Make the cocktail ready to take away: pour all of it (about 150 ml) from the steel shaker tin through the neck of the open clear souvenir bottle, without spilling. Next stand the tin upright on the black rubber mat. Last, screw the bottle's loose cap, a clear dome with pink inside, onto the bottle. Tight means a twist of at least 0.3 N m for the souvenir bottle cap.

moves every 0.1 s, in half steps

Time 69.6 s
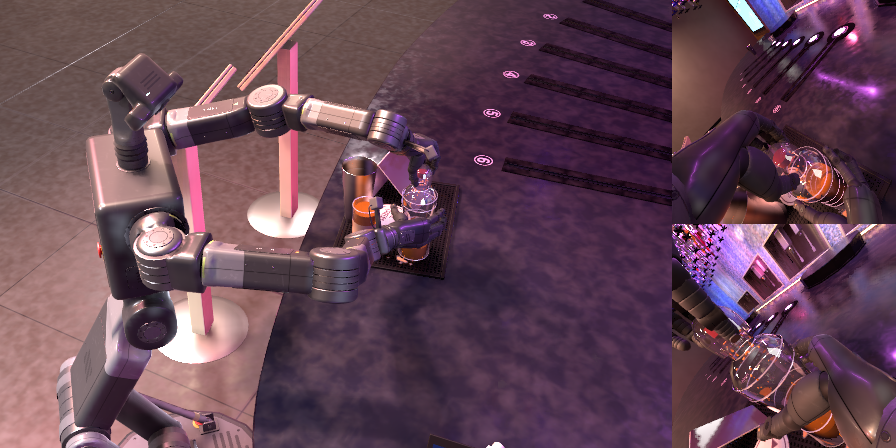C538 R560781627519519596598500481096t515488623i521605624m504606626r487607622l472604603e507739520 L560754625510599513434516426039t514480624i520426626m504425625r488433622l473431609e471722641

hold
hold
hold
hold
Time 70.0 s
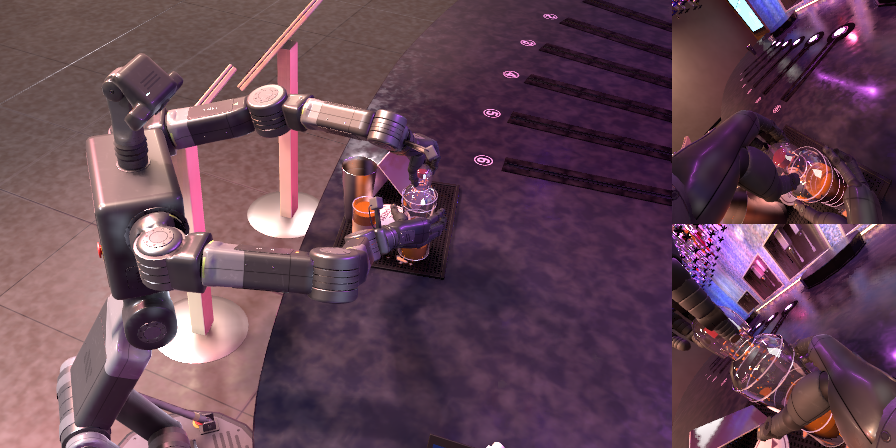C538 R560781627519519596598500481096t515488623i521605624m504606626r487607622l472604603e507739520 L560754625510599513434516426039t514480624i520426626m504425625r488433622l473431609e471722641

hold
hold
Rt500508501i500494501m500498499r500498500l500498501 L497500503
Rt500513501i500488501m500492499r500492500l500494503 L497502503
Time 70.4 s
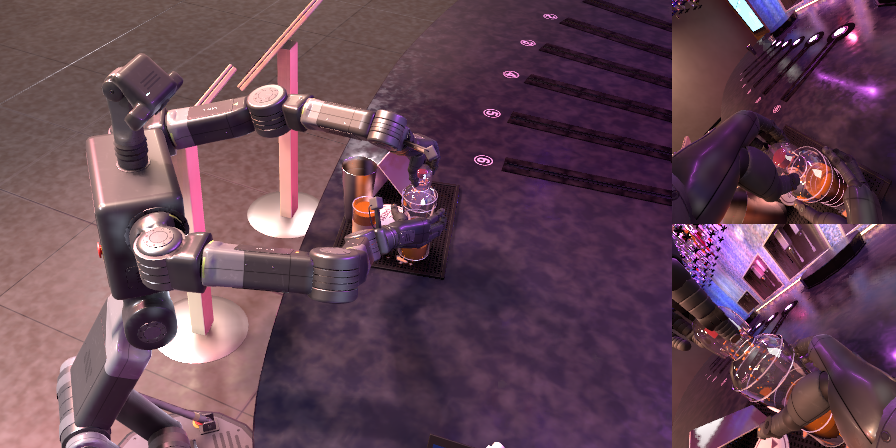C538 R560781627519519596598500481096t515490623i521604624m504606626r487606622l473603603e507739520 L560754625510599513434516426039t514480624i520426626m504425625r488433622l473431609e471722641

Rt500517501i500485501m500488500r500489500l500490505 L495504504
Rt500515500i500487500m500487500r500490499l500489504 L495504504
Rt500514500i500488500m500487500r500489500l500488503 L495502505
Rt500502500i500498500m500488500r500489500l500492501 L497502505e498496499
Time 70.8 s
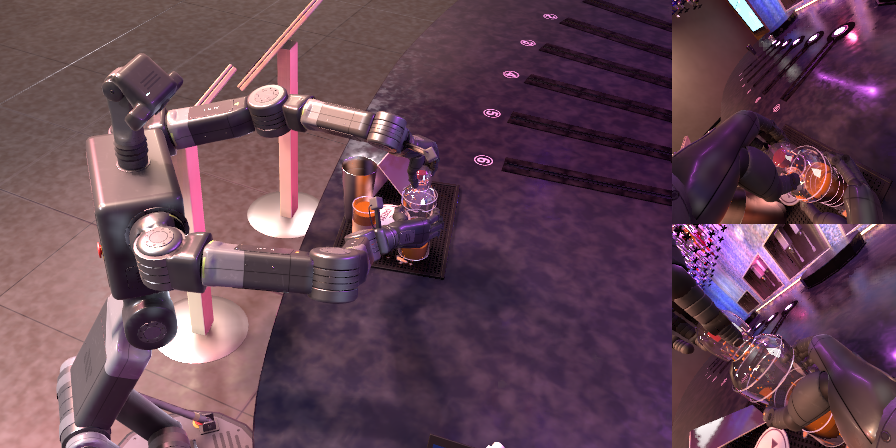C538 R560782628519519596598500481069t515506624i521589625m504591625r487593622l473588609e507739521 L560755626510599513434516426039t514480624i520426626m504425625r488433622l473431609e471723642

Ri500501500m500488500r500488500l499494500
Rt500512500i500495500m501500500r500494500l499500500 L496502501
Rt501530497i500486500m501498500r500499500l500501500 L496502501
Rt502545491i500478499m501494499r501497500
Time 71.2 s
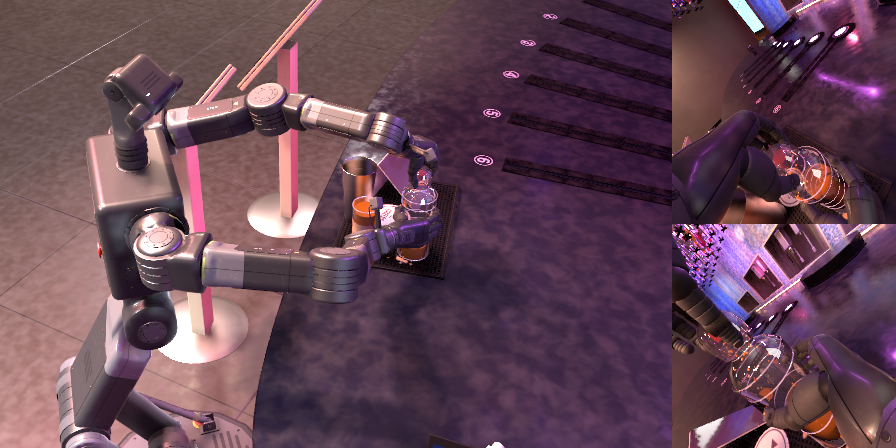C538 R560782627519519596598499481067t516506624i521588625m504588625r487588622l472586609e507740521 L560755626511599513434517426040t514481624i520427625m504426625r488433622l473431609e470722642

Rt503546489i500477498m500490499l501498501 L495504504
Ri500476498m500489498l500496501 L495504504498504501500i500524493m501516495
R498496501 L495504504498522501500
Rl500497501 L495504504498546501500
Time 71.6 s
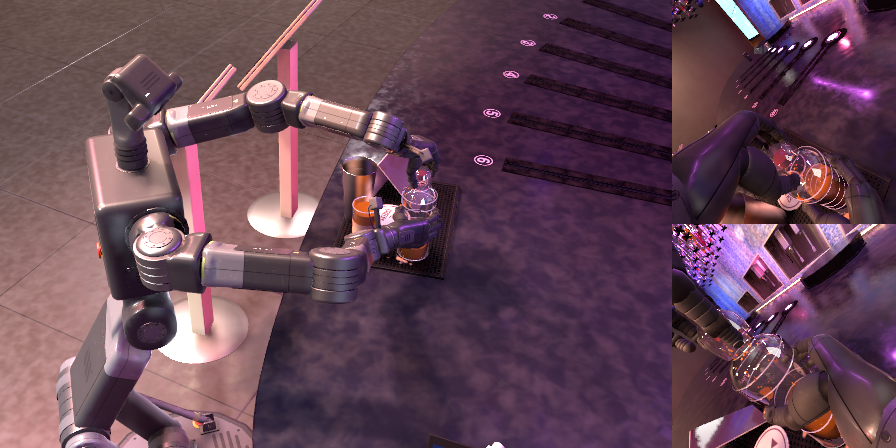C538 R560782627519519596598499481065t516508624i521588625m504588625r488589622l473586609e507740521 L560756626513598513428518433039t514481624i521427625m504426625r488433622l473431609e470722645

L493504506499572502500
L491504507499588502500
L491504507499598502500e472524607
Rl501498500 L493504506499598502500e474532586
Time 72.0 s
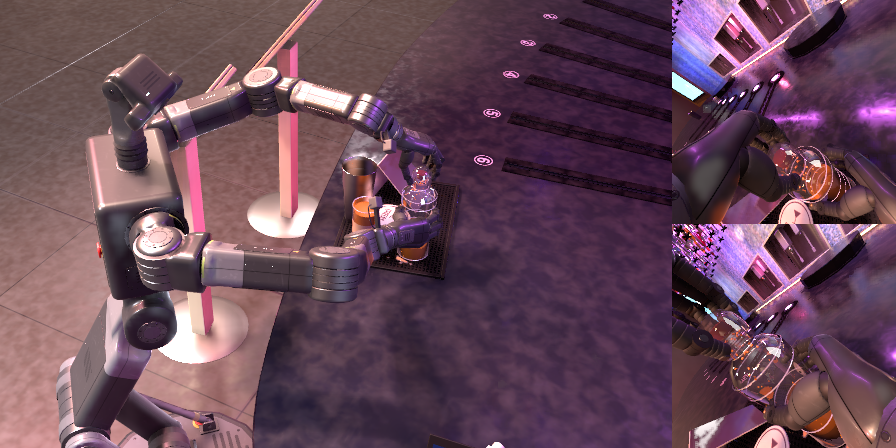C538 R560782628519519596598499481065t516508625i521588625m504588625r488589622l473587609e507739521 L560756626517599504402517487039t515481624i521427625m504426625r488433622l473431609e466724667

L495504505499596502500e482542561
L495504505498590501500
L496504507499586502500
L496504507499586502500
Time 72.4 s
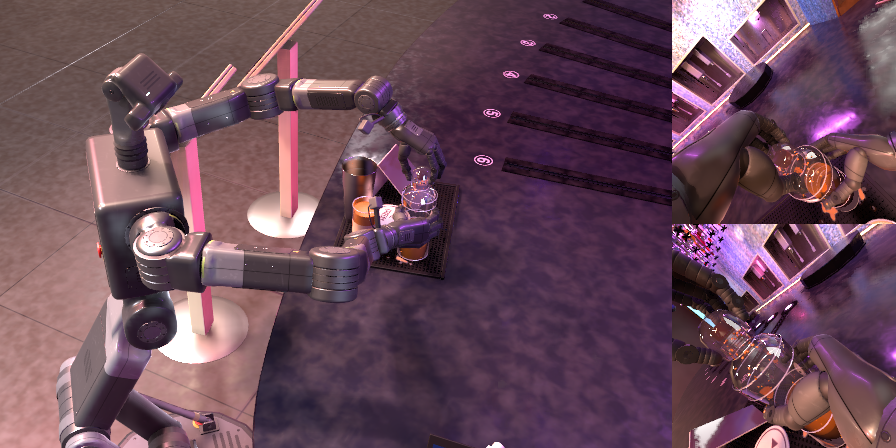C538 R560782628519519596598500481065t516509625i521588625m504588625r488589622l473587609e507739521 L559756627515599493413516546039t515481624i521427625m504426625r488433622l473431609e464732675

L498504507499582502500
L498504507501572502500
L497506503501554502500
L494506502500530500500
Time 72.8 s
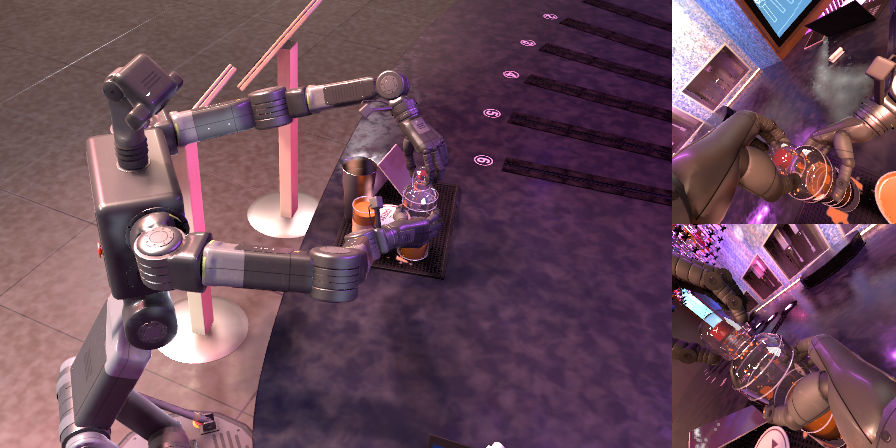C538 R560782628519519596598500481064t516509625i521588625m504588625r488589622l473587609e507739521 L560756627511598486441517579039t515481624i521427625m504426625r488433622l473431609e468733664

hold
Lt501462487m501515495
hold
Rt501544489r500494500l501497501
